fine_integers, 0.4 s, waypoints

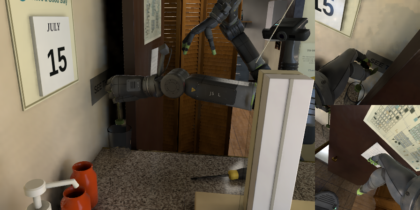R 368 42 1388, 0 0 -100, 100 0 0, 96, tips 15 -12 123, 21 106 124, 4 106 125, -13 107 122, -28 104 102. L 631 374 1306, 57 -71 -42, -82 -54 -20, 2, tips 16 -35 124, 23 -56 125, 7 -48 125, -10 -41 61, -22 -40 55. Camera 387 1175 1522, 13 -94 -31, -99 -13 0
36791,4162,138769,22213,22200,-21,9600,1493,-1193,12310,2112,10563,12425,394,10616,12531,-1256,10666,12163,-2816,10434,10224,63070,37371,130557,20249,-12601,14386,164,1565,-3544,12375,2334,-5620,12528,670,-4795,12519,-1034,-4136,6102,-2153,-4018,5516

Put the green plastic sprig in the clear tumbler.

36793,4196,138759,22214,22199,2,9600,1493,-1193,12310,2112,10562,12425,394,10616,12531,-1256,10666,12164,-2816,10434,10224,63068,37548,124743,20260,-12578,14373,0,1465,-3844,12275,2294,-5450,12466,654,-4679,12469,-1053,-4157,6094,-2093,-4010,5564
